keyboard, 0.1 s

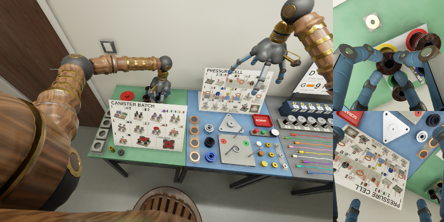R 422 480 544, 0 100 0, -95 0 31, 195, tips 0 -110 179, 109 0 179, 0 109 179, -109 0 179. L -60 777 658, -18 98 -3, -95 -18 -24, 38, tips 0 27 177, 29 1 175, 0 -31 177, -31 -1 175. Base. Camera 1715, 0 82 57, 100 0 0

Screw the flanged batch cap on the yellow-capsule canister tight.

L> e4 x15
